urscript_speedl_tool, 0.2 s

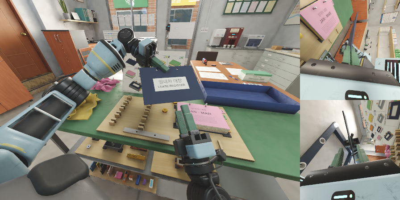R 98 208 233, -15 -48 86, -9 87 48, 41. L 57 124 375, 72 41 -56, 10 -86 -50, 2. Base. Head 32 35. Camera 379, 0 57 82, 100 0 0

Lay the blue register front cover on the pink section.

speedl(in_tool([-0.014, -0.008, 0.001, 0.05, -0.03, 0.00]), a=5) # right
rq_move(161) # right
speedl(in_tool([-0.006, 0.011, 0.017, -0.04, 0.02, -0.05]), a=5) # left
rq_move(255) # left
set_base([0.000, 0.000, 0.00])
set_head([0.00, 0.00])
